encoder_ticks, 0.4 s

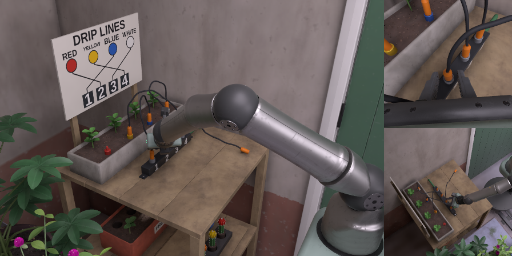R joints -34 53 -44 96 -22 17 82, 693 -91 68, 46 -56 -69, -77 -63 0, 34. Torso joints 529. Base. Camera 41 819 790, 44 -75 -50, -86 -51 1
1663,2649,1546,3139,1796,2237,2979,34,529,0,0,2048

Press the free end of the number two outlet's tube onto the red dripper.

1638,2586,1536,3198,1782,2229,2957,34,529,0,0,2048
